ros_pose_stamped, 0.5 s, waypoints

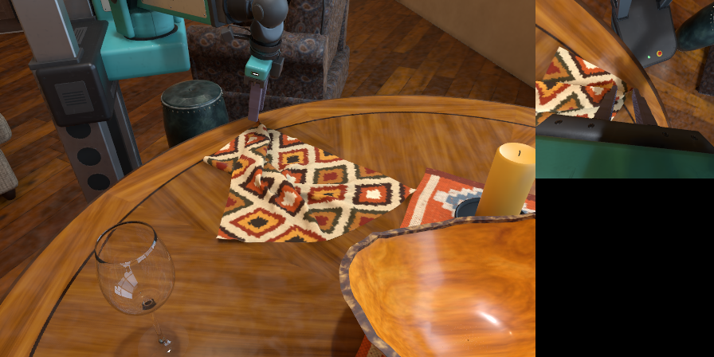R 296 -392 60, -14 21 -97, 45 88 13, 36. Camera 171 -1328 580, 12 78 -62, 98 -19 -5
pose: {position: {x: 0.2960, y: -0.3924, z: 0.0596}, orientation: {x: -0.223, y: -0.966, z: -0.090, w: 0.093}}
gripper: {position: 0.0358}

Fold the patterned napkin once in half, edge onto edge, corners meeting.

pose: {position: {x: 0.2636, y: -0.4934, z: 0.1074}, orientation: {x: -0.270, y: -0.962, z: -0.024, w: 0.025}}
